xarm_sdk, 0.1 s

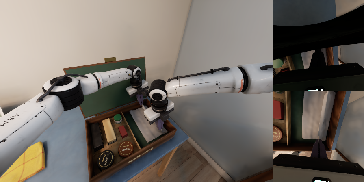R 457 -91 90, 11 -17 -98, 53 -82 20, 2. L 641 18 85, 15 -17 -97, 52 -82 23, 2. Base. Head 5 35. Camera 158 7 527, 82 7 -57, 9 -100 0
right.set_servo_cartesian([457.1, -91.2, 90.3, 168.3, 0.1, 32.6])
right.set_gripper_position(13)
left.set_servo_cartesian([640.9, 17.6, 85.2, 166.9, -1.9, 32.9])
left.set_gripper_position(14)
base.move(0.0, 0.0, 0.0)
head.move(5.0, 35.1)

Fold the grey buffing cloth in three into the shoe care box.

right.set_servo_cartesian([441.9, -69.2, 65.3, 163.0, 0.0, 32.7])
right.set_gripper_position(27)
left.set_servo_cartesian([625.6, 39.6, 61.6, 163.5, -2.4, 33.1])
left.set_gripper_position(2)
base.move(0.0, -0.1, 0.0)
head.move(4.9, 35.1)
